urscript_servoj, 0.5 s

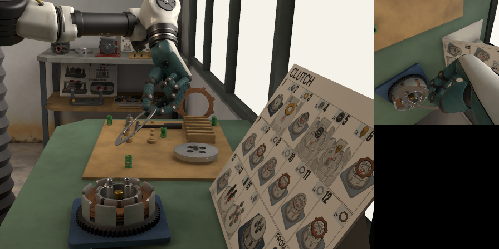R joints 5 60 82 26 -98 -8, 265 -686 969, -76 -36 -54, 65 -38 -66, 0, tips 15 40 124, 24 51 126, 6 52 126, -10 42 56, -22 42 51. Torso joints 406. Base. Camera -173 -1388 1175, 58 77 -28, 81 -59 4
servoj([0.0806, 1.0483, 1.4231, 0.4596, -1.7158, -0.1404])
rq_move(255)
set_thumb([0.015, 0.040, 0.124])
set_index([0.024, 0.051, 0.126])
set_middle([0.006, 0.052, 0.126])
set_ring([-0.010, 0.042, 0.056])
set_little([-0.022, 0.042, 0.051])
set_torso([0.406])
set_base([0.000, 0.000, 0.0000])

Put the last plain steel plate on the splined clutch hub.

servoj([-0.0073, 1.0892, 1.3159, 0.5461, -1.6809, -0.6948])
rq_move(254)
set_thumb([0.018, 0.059, 0.116])
set_index([0.021, 0.041, 0.122])
set_middle([0.005, 0.044, 0.121])
set_ring([-0.010, 0.042, 0.057])
set_little([-0.021, 0.041, 0.051])
set_base([0.000, 0.000, 0.0002])
